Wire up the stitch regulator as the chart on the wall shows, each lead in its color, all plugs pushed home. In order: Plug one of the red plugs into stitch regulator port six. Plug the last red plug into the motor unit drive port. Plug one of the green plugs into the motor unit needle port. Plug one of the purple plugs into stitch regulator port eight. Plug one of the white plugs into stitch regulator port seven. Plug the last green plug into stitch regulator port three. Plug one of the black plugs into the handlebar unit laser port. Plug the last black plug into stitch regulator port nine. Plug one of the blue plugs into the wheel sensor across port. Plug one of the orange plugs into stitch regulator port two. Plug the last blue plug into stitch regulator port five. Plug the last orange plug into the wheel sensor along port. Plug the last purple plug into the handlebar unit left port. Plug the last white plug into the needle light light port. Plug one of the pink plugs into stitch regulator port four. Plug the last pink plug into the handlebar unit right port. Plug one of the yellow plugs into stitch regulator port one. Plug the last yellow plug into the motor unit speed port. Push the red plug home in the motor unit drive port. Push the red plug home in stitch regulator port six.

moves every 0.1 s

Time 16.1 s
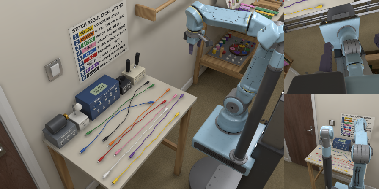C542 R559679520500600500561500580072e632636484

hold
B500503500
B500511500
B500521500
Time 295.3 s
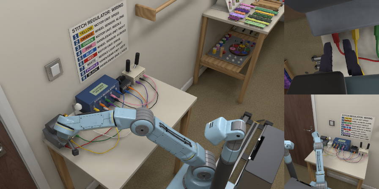C542 R403763449472594521560500580020e499710438

R499505502
R498506502
R499505502
R498505501
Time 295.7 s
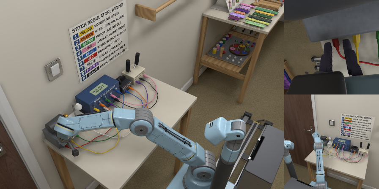C542 R402765450473594521560500580020e498710438

R498505501
R498506501
R499505501
R499504501
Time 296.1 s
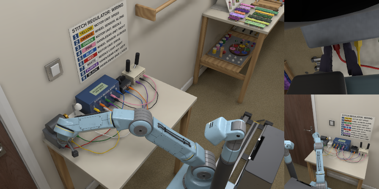C542 R402768450472594521560500580020e497711438

R499503501
hold
hold
R500499500500500500480
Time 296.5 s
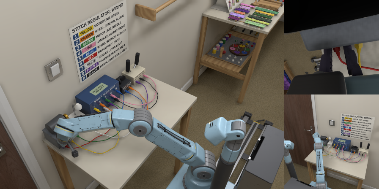C542 R401768450473594521560500580020e497712439

hold
R500500500
hold
hold
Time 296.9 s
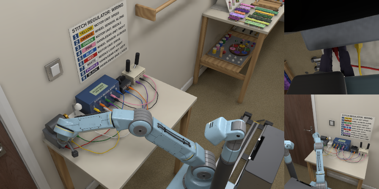C542 R401768450472594521560500580012e497712439

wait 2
R499500500
R498500501
hold
R497500502
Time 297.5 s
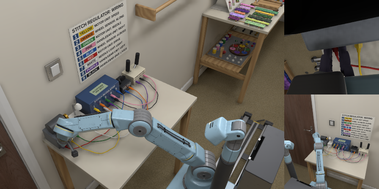C542 R401768450473594520561500580012e496712439

R496500502
R495500503
hold
hold
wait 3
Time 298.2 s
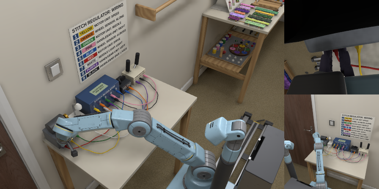C542 R401768450474594520561500579012e496713439

R498500501
R500500501
R501500500
R501500499
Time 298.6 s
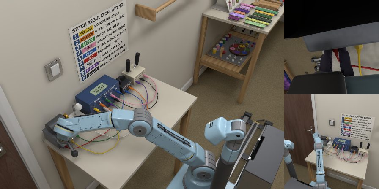C542 R401768451472594520560500580012e496712439

hold
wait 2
R501500499500501499514
R500501499500501499508
R500501499500500500500
